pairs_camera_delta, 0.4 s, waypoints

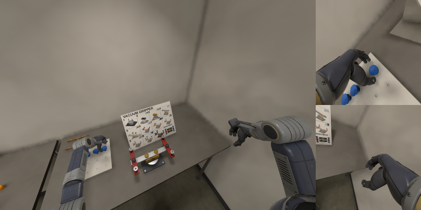R 366 161 502, 0 79 61, 33 -58 75, 44, tips 15 18 124, 24 76 125, 6 76 125, -10 40 66, -22 39 59. L -418 312 799, 0 79 61, 15 61 -78, 57, tips 15 -11 124, 24 -82 125, 6 -83 125, -10 -41 66, -22 -39 60. Base. Camera 801, 0 -79 -61

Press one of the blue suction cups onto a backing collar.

R: position x=+0 y=+0 z=+0 grip=+1 thumb thumb_x=+0 thumb_y=+0 thumb_z=+0 index index_x=+0 index_y=+0 index_z=+0 middle middle_x=+0 middle_y=+1 middle_z=+0 ring ring_x=+0 ring_y=+0 ring_z=+0 little little_x=+0 little_y=+0 little_z=+0 | L: position x=+1 y=+23 z=+16 grip=-1 thumb thumb_x=+0 thumb_y=+0 thumb_z=+0 index index_x=+0 index_y=+0 index_z=+0 middle middle_x=+0 middle_y=+1 middle_z=+0 ring ring_x=+0 ring_y=+0 ring_z=-1 little little_x=+0 little_y=+0 little_z=+0
